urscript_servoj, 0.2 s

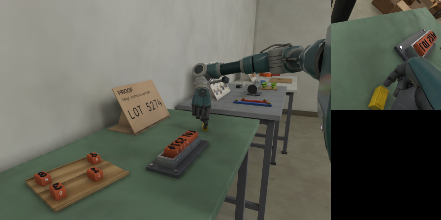R joints 86 69 -98 71 126 -93 -114, 462 -403 929, 0 0 -100, -38 93 0, 29, tips 15 16 124, 15 78 126, 6 44 75, -10 40 66, -22 39 59. Torso joints 700. Camera 156 481 1227, 47 -84 -25, -87 -48 -1
servoj([1.5059, 1.2097, -1.7094, 1.2357, 2.2067, -1.6211, -1.9811])
rq_move(177)
set_thumb([0.015, 0.016, 0.124])
set_index([0.015, 0.078, 0.126])
set_middle([0.006, 0.044, 0.075])
set_ring([-0.010, 0.040, 0.066])
set_little([-0.022, 0.039, 0.059])
set_torso([0.700])

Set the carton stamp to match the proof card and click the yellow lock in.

servoj([1.4943, 1.2072, -1.7094, 1.2317, 2.2065, -1.6119, -1.9897])
rq_move(175)
set_middle([0.006, 0.044, 0.074])
